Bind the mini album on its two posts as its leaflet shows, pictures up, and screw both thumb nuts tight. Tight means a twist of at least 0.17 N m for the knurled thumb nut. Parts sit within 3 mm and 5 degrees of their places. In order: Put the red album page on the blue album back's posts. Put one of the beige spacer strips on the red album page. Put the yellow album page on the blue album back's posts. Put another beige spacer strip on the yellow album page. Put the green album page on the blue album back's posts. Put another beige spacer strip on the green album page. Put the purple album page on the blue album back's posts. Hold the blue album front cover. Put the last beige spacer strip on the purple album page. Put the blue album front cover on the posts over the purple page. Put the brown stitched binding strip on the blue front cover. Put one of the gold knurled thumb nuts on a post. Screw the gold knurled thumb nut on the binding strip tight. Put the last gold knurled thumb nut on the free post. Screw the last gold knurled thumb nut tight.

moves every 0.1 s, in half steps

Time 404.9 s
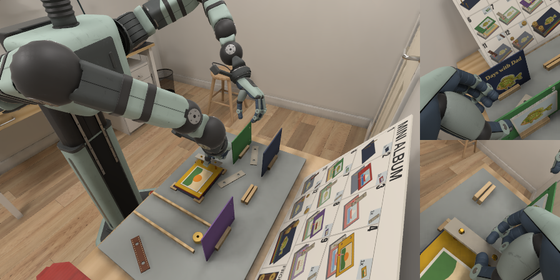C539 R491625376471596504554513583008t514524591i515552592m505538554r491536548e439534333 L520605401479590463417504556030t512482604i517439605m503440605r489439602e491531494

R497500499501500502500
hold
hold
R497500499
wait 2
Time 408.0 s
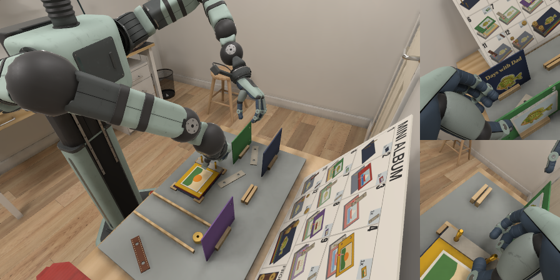C539 R491624376471595513558507581019t514517591i514561592m505537566r491534555e436536329 L520605401479590463417503556030t512482604i517439605m503440605r489439602e491531494

R490462471513544509500m500500497e455502449
R489466463517558512500m500500497
R488470457520570514500
R489472454523574515500
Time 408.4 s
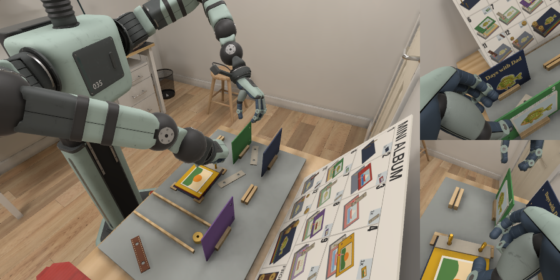C539 R489617369473590535585505552019t514517591i514561592m505537563r491534555e424536317 L520605401479590463417504556030t512482604i517439605m503440605r489439602e491531494

R486474453523574520500
R482474455523570524500
R482474455527566531500
R486476453530564539500
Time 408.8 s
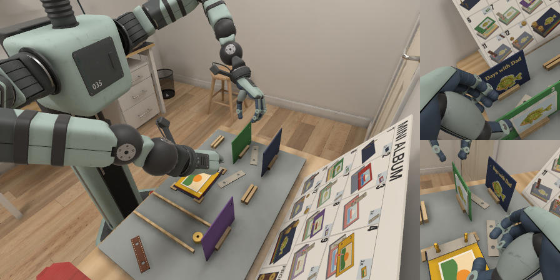C539 R487611360484577562598517505019t514517591i514561592m505537563r491534555e410538308 L520605401479590463417504556030t512482604i517439605m503440605r489439602e491531494

R490478452532560542500
R489480454534558546500
R488480457534554550500e480506492
R486480458535548554500e488508495
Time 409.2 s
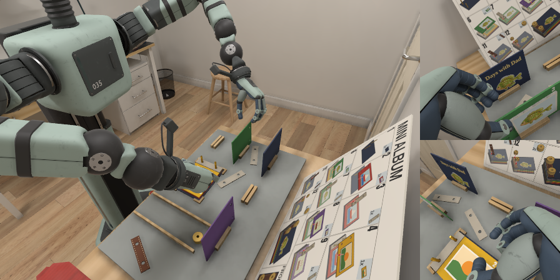C539 R485606351493555583582551473019t514517591i514561592m505537563r491534555e402539305 L520605401479590463417504556030t512482604i517439605m503440605r489439602e491531494

R486480458536542556500
R486480458539536561500
R489480459540530563500
R487480460543524564500
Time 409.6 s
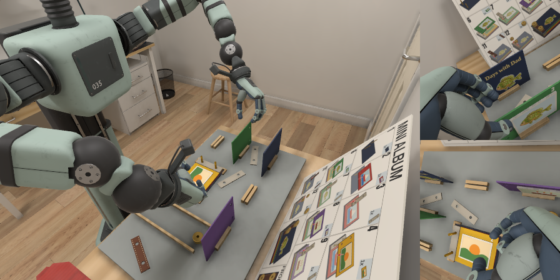C539 R482601342500527596544586475019t514517591i514561592m505537563r491534555e403539306 L520605401479590463417504556030t512482604i517439605m503440605r489439602e491531494

R487480464540522558500
R488482470534518550500
R489486478526512539500
R493490486517508525500
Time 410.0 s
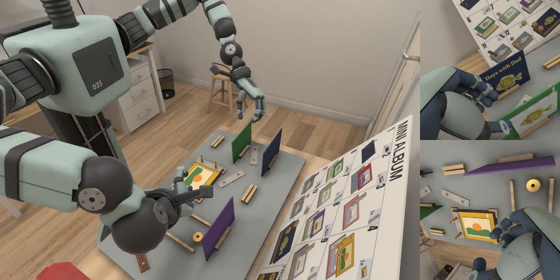C539 R481597335508503600507600496019t514517591i514561592m505537563r491534555e410540308 L520605401479590463417504556030t512482604i517439605m503440605r489439602e491531494

R495494494509506513500
hold
R498498501501500502500
hold
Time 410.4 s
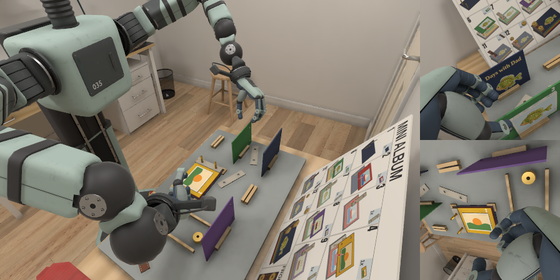C539 R480596334511500599500600500019t514517591i514561592m505537563r491534555e411540309 L520605401479590463417504556030t512482604i517439605m503440605r489439602e491531494

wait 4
R497500504
hold
hold
R496498502
hold
hold
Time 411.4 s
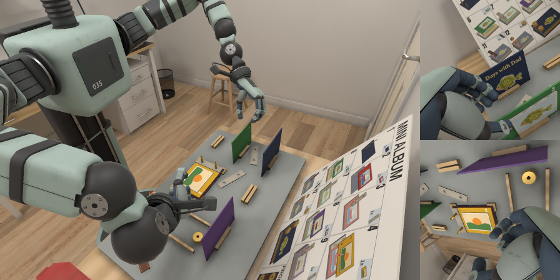C539 R480596334511500599500600500019t514517591i514561592m505537563r491534555e412540309 L520605401479590463417504556030t512482604i517439605m503440605r489439602e491531494

Rt500499502i500503504m500499503r500500501
Rt500492510i500512511m499504519r500499512
Rt501481513i502521513m498524537r499507532
Rt501477509i503520507m499544536r498537544
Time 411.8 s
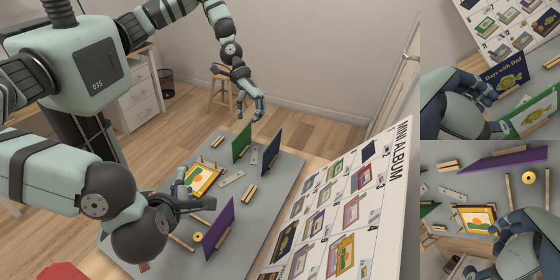C539 R480596334511500599500600500047t515504603i515580605m504548593r491535579e412540309 L520605401479590463417504556030t512482604i517439605m503440605r489439602e491531494

Rt499482503i502513501m500544522r498551533
Ri502506499m499530506r499543513
Rt498495499m500515500r500525500
Rr500512498
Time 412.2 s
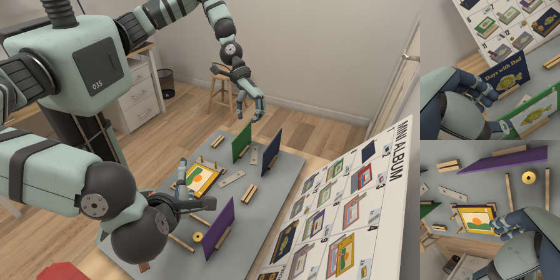C539 R480596334511500599500600500080t513490603i517587605m503588605r489586603e412540309 L520605401479590463417504556030t512482604i517439605m503440605r489439602e491531494

Rr500506499
L497506499t500497500i500503500m500504500r500504500
L495516498t500496500i500505500m500505500r500505500
L492530493501500497500t500496500m500505500r500505500
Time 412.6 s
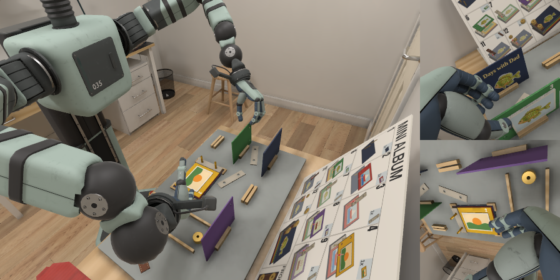C539 R480596334511500599500600500080t513489603i517586605m504589605r489590602e412540309 L519607400479590463417504556023t513479604i517443605m503443605r489443602e492531493

L491540487t500496500i500505500m500504500r500504500
L490538485
L494528487t500501500i500501500m500501500
L496514495t500496499i500503499m500502499
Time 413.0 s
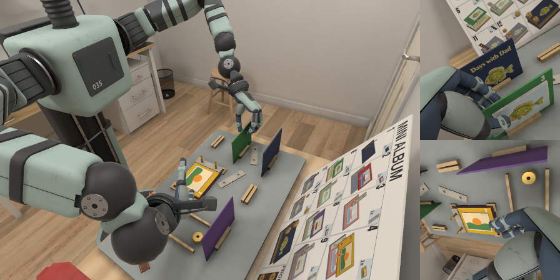C539 R480596334511500599500600500080t513489603i517586605m504589605r489590602e412540309 L518615397480591463417504556018t513477604i517446605m503446605r489446602e494535489

L496504500t500500501i500501500m500501500
Lt500499500
Lt501494498i500504499m500502499r500502500
Lt500499500i500501500m500501500
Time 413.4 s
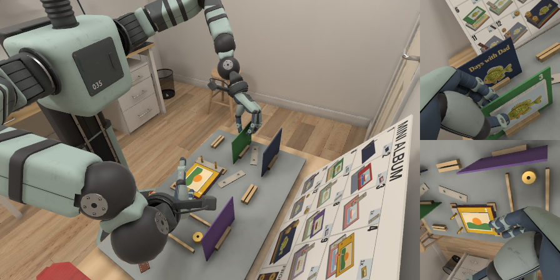C539 R480596334511500599500600500080t513489603i517586605m504589605r489590602e411540309 L518615397480591463417504556011t513473603i517449605m503448605r489447602e494535488

Lt500497500i500503500m500504500r500505500
Lt499499501i500502501r500505500
Lt500497500i500504500m500504500r500505500
Lt500497500i500505500m500505500r500505500
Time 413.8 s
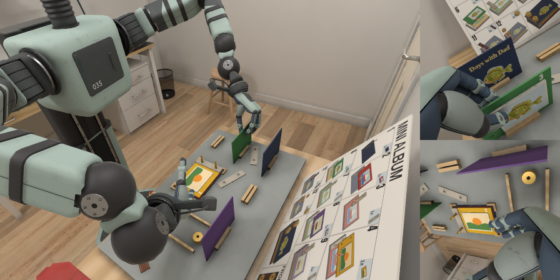C539 R480596334511500599500600500080t513489603i517586605m504589605r489590602e411540309 L518615397480591463417504556006t513471604i517452605m503452605r489453602e494535488

Lt500497500i500505500r500505500
Lt500497500i500505500m500505500r500503500
Lt500499500i500501500m500501500
Lt501493498i500504498m500502499r501503499
Lt501487495i500507497m501503498
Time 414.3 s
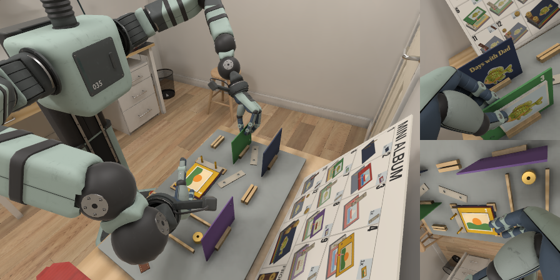C539 R480596334511500599500600500080t513489603i517586605m504589605r489590602e411540309 L518615397480591463417504556002t513469604i518455605m503455606r489455603e494535488

Lt502484494i499509496m501505497r501504498
hold
Lt501485494i499510496m500506497
hold
Lr500503499
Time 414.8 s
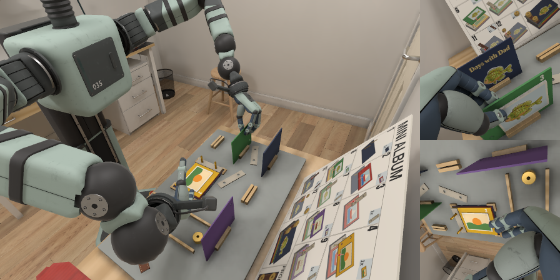C539 R480596334511500599500600500080t513489603i517586605m504589605r489590602e411540309 L518615397480591463417504556000t513468604i517456605m503455605r489455602e494535488

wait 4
Rt500503501i500498500m500496500r500496500 L499496503
R497498504t500507501i500494500m500493500r500493500 L499490503
R498498505t500510501i501492500m500490500r500490500 L496482502
R497498508t500511500i501493499m500489500r500490500 L496470500500500500500
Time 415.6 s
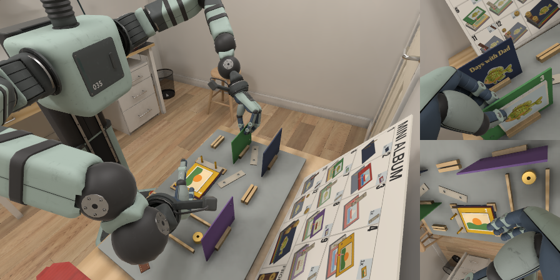C539 R480596334511500599500600500072t513496604i517579606m504582605r489583602e411540309 L518614397479591463417504556000t513468604i517456605m503455605r489455603e494534489

R498498510t500511500i500493499m500489500r500489500 L495464498503498505500t502485494r501504498
R498498510t500511500i500491500m500489500r500489500 L493466495504496512500
R499500507t500511500i500490500m500489500r500489500 L488472486506494522500e500484478
R498500505t500511500i500489500m500489500r500489500 L483478479511494530500t501484494m500504499r500501500
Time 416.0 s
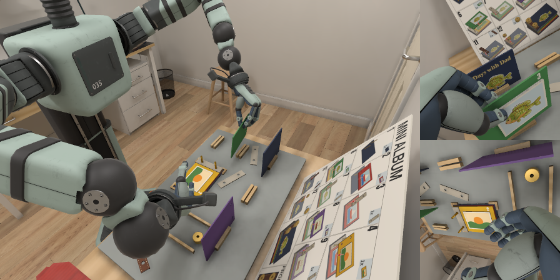C539 R480596336511500599500600500047t513509604i518569605m504568605r489569602e411541308 L516607396473590465416496554000t514468604i517455605m503456605r490457601e493530487

R498498505t500502500i500499500m500499500r500495500 L479484475514492538500
R499498507t500508499i500496499m500499499r500495500 L478486473517490543500
R499498507t499500500i500497500m500497500r500498500 L475488472517488548500
R499498507t500503500i500496500r500498500 L474488470517488548500
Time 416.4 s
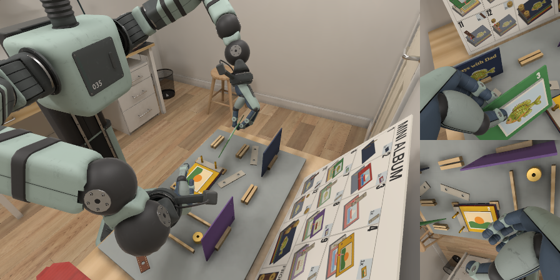C539 R481596337511500599500600500034t513517604i518563605m504564605r489562602e411541308 L511604390448581472419464546000t514468604i517455606m503456606r489457602e493527476

R500498509t500503500m500499500 L475490472516488546500
R498498510t501512498i500494499m500498499 L473490473516488546500
R498496510t500501500i500499500m500499500 L473492473517488548500
R500496509t500503500i500497500m500498500 L476492474516490546500
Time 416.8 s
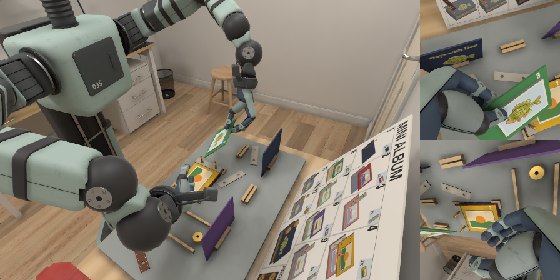C539 R481596338511500599500600500024t513523603i518558605m504561605r489561602e410541308 L505602384426562476433433532000t514468604i517455606m503456606r489457602e494528464

R500498509t499495501i500503501m500500501 L473492473516490546500
R500500509i500502500 L472490474516488546500
R498500510 L468492476517488548500
R498498510 L468494480517488548500t500485494m501504497
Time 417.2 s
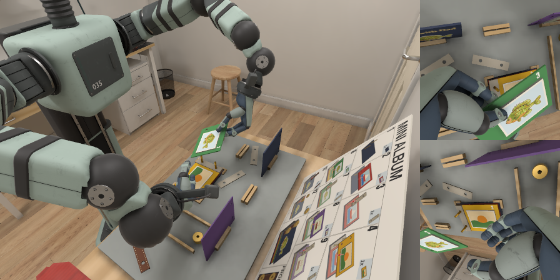C539 R481596340511500599500600500029t512519604i518560605m504561605r489561602e410541308 L499599378411538475458411518000t514468604i517455606m503456606r489457602e493534451

R498498510 L470494479517490548500
R500498509 L472494478516490546500
R500498509 L474494479512490539500
R499500507 L479494484511492530500
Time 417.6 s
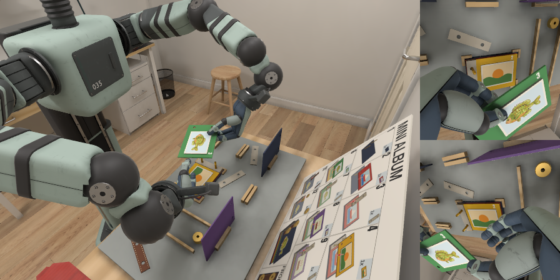C539 R481596341511500599500600500030t512518604i518560605m504561605r489561602e410541308 L493598373405511471487401504000t514468604i517455606m503456605r489457602e491541441

L481494489507494523500
R496498506 L487496495505496515500
L493498499502498508500
hold
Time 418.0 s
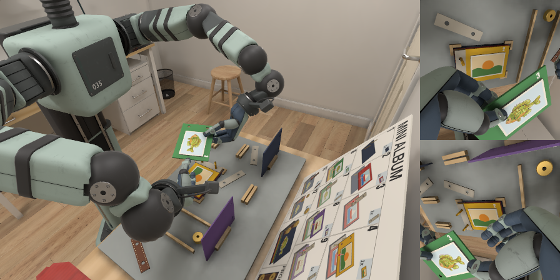C539 R481596341511500599500600500030t512518604i518560605m504561605r489561602e410542308 L491597370405501468500400500000t514468604i517455606m503456605r489457602e490544438

hold
L497498504500500500500
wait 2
L496500506
R500498504 Lt499485494i499511495m500504498
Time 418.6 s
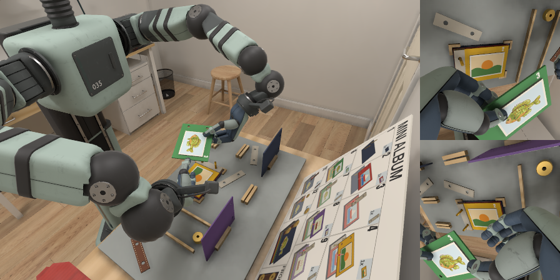C539 R481596341511500599500600500030t512518604i518560605m504561605r489561602e410542308 L491597370405500468500400500000t514468604i517455606m503456605r489457602e490545438

hold
hold
hold
R496502511504502505500t500502500i500499500m500498500r500498500
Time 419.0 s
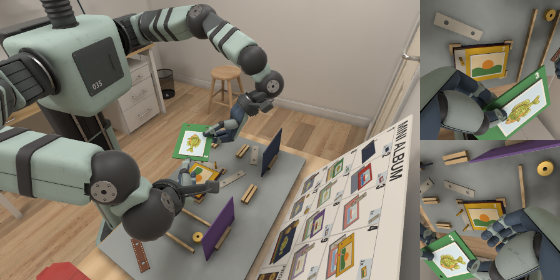C539 R481596342511500599500600500030t512518604i518560605m504561605r489561602e410542308 L491597370405500468500400500000t513468604i516455605m503456605r489457602e490545438

R496506520509502509500t500505500i500496500m500495500r500495500
R495510531514504515500m500495500r500495500
R496510542517504516500t500504500i500496500m500496500r500496500
R498506546513504514500t500503499i500499500m500499499
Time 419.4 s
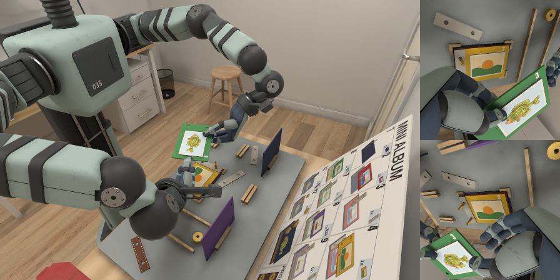C539 R481598347513491599491599510020t512523604i518556605m504556606r489556602e411546307 L491597370405500468500400500000t513468604i516455605m503456605r489457602e490545438

R499500543508502507500t501507498i500497499m500498499
R501498533504502503500t500499500i500501500m499500500
R501498524t500501500i500499500m500499500
Rt500504499i500497499m500498499
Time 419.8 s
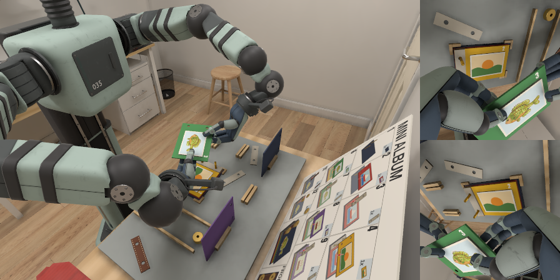C539 R482598354515488598488598514017t513525604i518556605m503555605r489555602e410549307 L491597370405500468500400500000t513468604i516455605m503456605r489457602e490545438

Rt501509498i500494499m500497499
Rt500497501i500501501m500501501 L497498504
R499498503t499498502i500500501m500498501r500496500
Rt499499502i500498501m500497501r500495500
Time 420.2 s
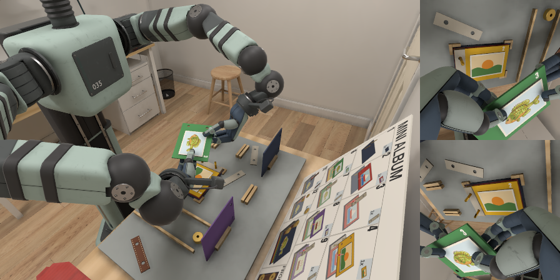C539 R482598354515488598488598514013t513527604i518553605m503553605r489554602e410549307 L491597370405500468500400500000t513468604i516455605m503456605r489457602e490544438

Rt500503500i500496500m500495500r500495500
Rt500505500i500495500m500495500r500495500
Rt500505500i500495500m500495500r500495500
Rt500504500i500495500m500495500r500495500
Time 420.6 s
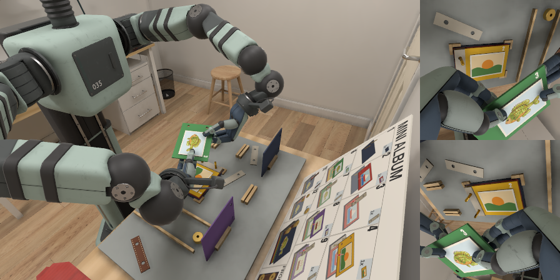C539 R482598354515488598488598514004t513531605i518548605m503547606r489548602e410549307 L491597370405500468500400500000t513468604i516455605m503456605r489457602e490544438

Rt500500499i500495500r500495500
Rt500503499i500498500m500499499r500499500 Lt498485494i501512495r500500501
Rt501509498i500498499m500499499r500499499
Rt501514496i499497498m500498499r500498499
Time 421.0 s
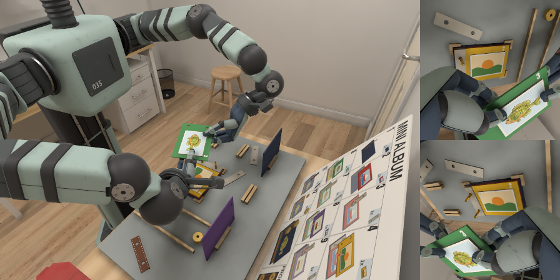C539 R482598354515488598488598514002t512530605i518545606m503546605r489546603e410549307 L491597370405500468500400500000t513468604i519455605m503456605r489457603e490544438

Rt502515495i499496498m500497499 Li498510496m501503499r500502499
Rr501497499 L497498504
Rt501513495i500495498m500496498
Rt501512496 Li499512495m500504498
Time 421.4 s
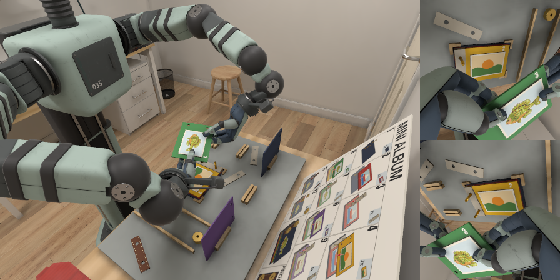C539 R482598354515488598488598514001t513533605i517546605m503546606r489546603e410549307 L491597370405500468500400499000t513467604i518454606m504456605r489458603e490544438

hold
Lt499492497i499506498m500502499
Lt500499500i499500500m501500500r500500501
Lt500501500i499499500m500499500r500499500
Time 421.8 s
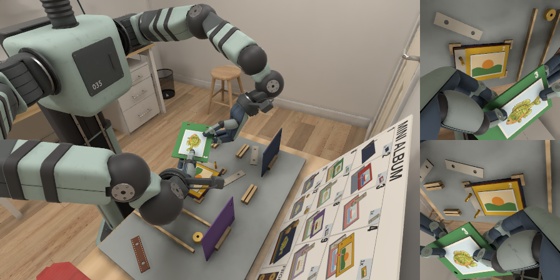C539 R482598354515488598488598514001t513532605i518546605m503546605r490545602e410549307 L491597370405500468500400500001t514468604i518453606m504455605r489458603e490544438

Lm500499500
Lt499501500i500499500m500499500r500498499
Lt499501500m500498500r500498500
Lt499505500i500495499m500495500r500494500
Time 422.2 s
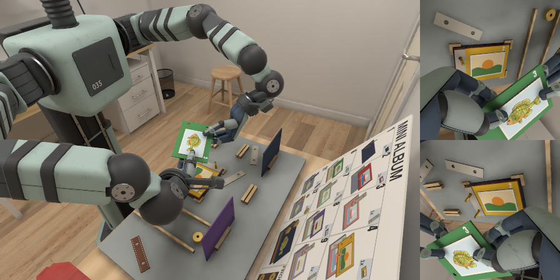C539 R482598354515488598488598514001t513533605i518546605m503546605r490545602e410549307 L491597370405500468500400500005t513470604i518451606m504454605r489456602e490544438

Lt500508500i500491499m500491500r500492500
Lt500507500i500492499r500492500
Lt500504500i500496500r500492500
Lt500501500
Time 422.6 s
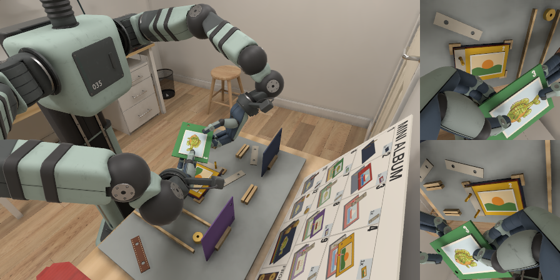C539 R482598354515488598488598514001t513533605i518546605m503546605r490544602e410549307 L491597370405500468500400500020t513477604i518443605m504445605r489447602e490544438

Li500501500
L500498504t500503500i500498500m499496500r500496500
L505498506t500505500i500496500m499494500r500495500
Rt500511496i500493497 L515498513499500498500
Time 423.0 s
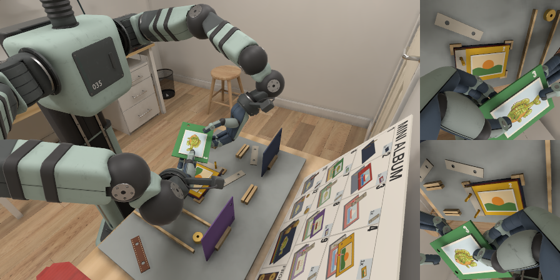C539 R482598354515488598488598514001t513533605i518546605m503546605r490544602e410549307 L492596371405500468500400500025t513479604i518442605m503442605r489441602e490545438

R497500504498502501500 L523496520496502493500m500498500
R494502505495506498500 L531490532495504485500
R491504504487510497500 L539486543491506473500
R487508506482518495500 L543480555486510462500
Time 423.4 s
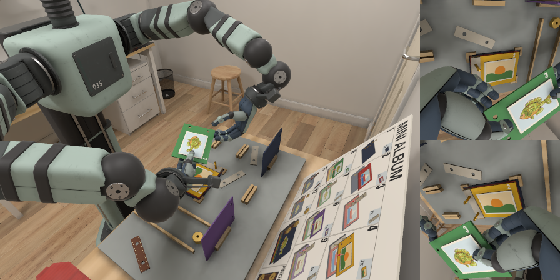C539 R481599354519492598489599510001t513533605i518546605m503546605r490545602e407549305 L499596376405510470489401504030t513482604i518440605m503439605r489439602e491540441

R485512510474524493500 L543474566482512451500
R481516512469528491500 L542472571479514444500
R481516512466532490500 L543472575479516439500
R482518513469532491500e457506490 L542474577479516439500
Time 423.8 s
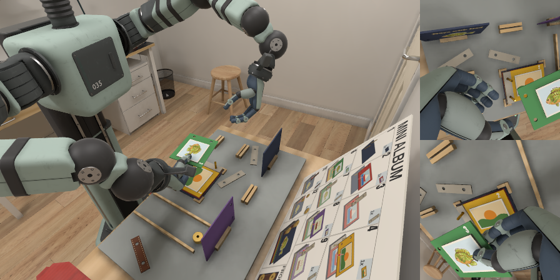C539 R478603356538511592495599491001t513533605i518546605m503545605r490544602e396550302 L508591390412541476454414520030t513482604i518440605m503440605r489439602e492526459

R486522512471528492500e473510495 L545474578479516439500e490458601
R490526507475522494500 L545474578479516439500
R495528504483514497500 L546474575480514441500
R495526504490508498500 L543474575480514441500
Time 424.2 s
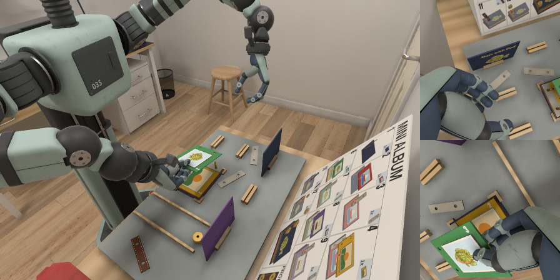C539 R477609357553524581496597474001t513533605i518546605m503545605r490544602e392551301 L519587406435572475425446539030t513482604i518440605m503440605r489439602e489518482

R497520504496504500500 L539476574479516439500
R497512504 L534482570479516444500
R498504501498500501500 L527490560482512451500
R498500501t499511496 L519502544486508462500
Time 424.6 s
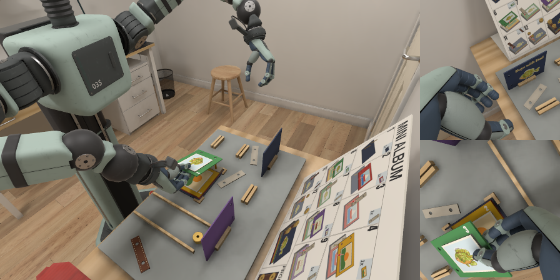C539 R477612357554526580495596472001t513533605i518546605m503545605r490544602e392552301 L528584420465588468416486553030t513482604i518440605m503440605r489439602e482520503

L512510525491506473500
L505514511495504485500
L497512499
L494510496499502498500
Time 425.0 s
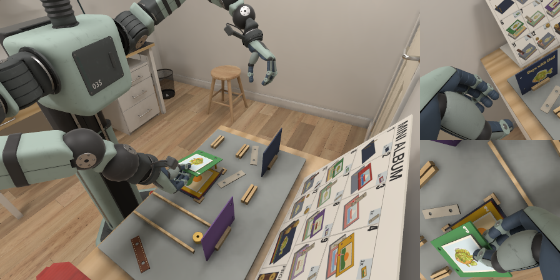C539 R477612357554526580495596472001t513533605i518546605m503545605r490545602e392552301 L530587423476591465417500556030t513482604i518440605m503440605r489439602e481524509

L495504498
L496500502500500500500
hold
hold
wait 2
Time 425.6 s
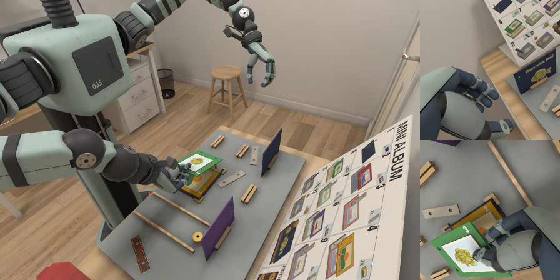C539 R477612357554526580495596472001t513533605i518546605m503545605r490545602e392552301 L530587423476591465417500556030t513482604i518440605m503440605r489439602e481524509

R499500498 L498498496
hold
R497500499
hold
hold
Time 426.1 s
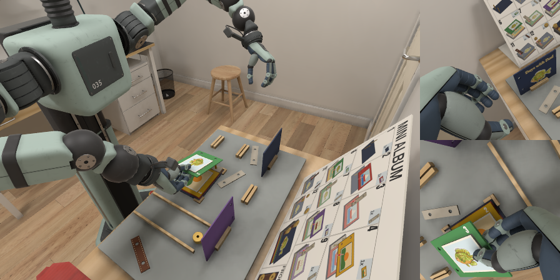C539 R477612357554526580495596472001t513533605i518546605m503545605r490545602e392552301 L530587422476591465417500556030t513482604i518440605m503440605r489439602e481524509

R497506504503500501500
R498514505505498502500
R500516504506498504500
R501512502
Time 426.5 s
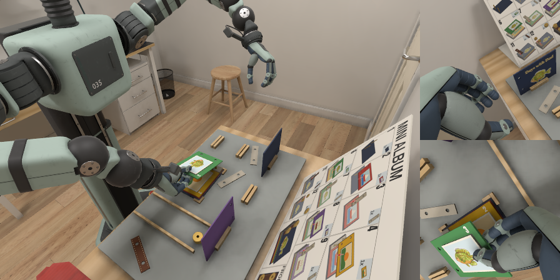C539 R477615357553524581494597475001t513533605i518546605m503545605r490545602e393553301 L530587422476591465417500556030t513482604i518440605m503440605r489439602e481524509

R499510503
R496508502
R495504498
R494502496
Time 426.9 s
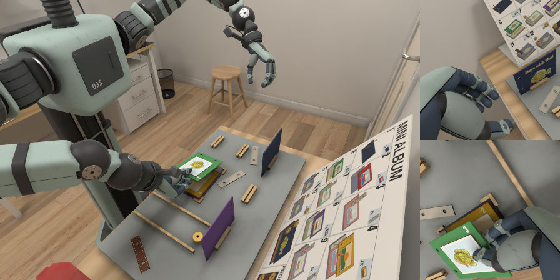C539 R477616357553524581494597475001t513533605i518546605m503545605r490545602e394554301 L530587422476591465417500556030t513482604i518440605m503440605r489439602e481524509

R494502496
R496502497
R496502497
R497502499
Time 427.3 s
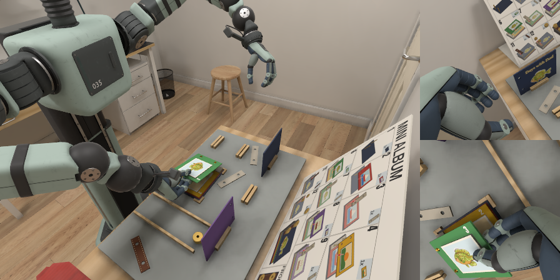C539 R476617357553524581494597475001t513533605i518546605m503545605r490545602e393554301 L530587422476591465417500556030t513482604i518440605m503440605r489439602e481524509

R496504502
R497506504
hold
R498502501
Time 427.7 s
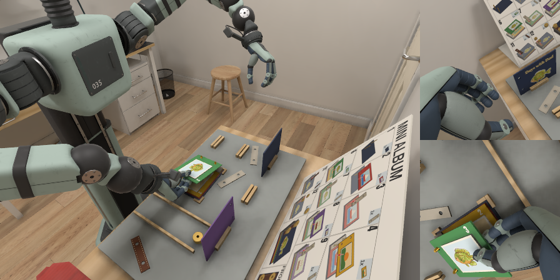C539 R476618357553524581494597475001t513533605i518546605m503545605r490545602e393554301 L530587422476591465417500556030t513482604i518440605m503440605r489439602e481524509

hold
hold
R500504500
R501508497498498501500t499509497i499495498m501497499
R501510497t500503499i500498499m500499499r500499500
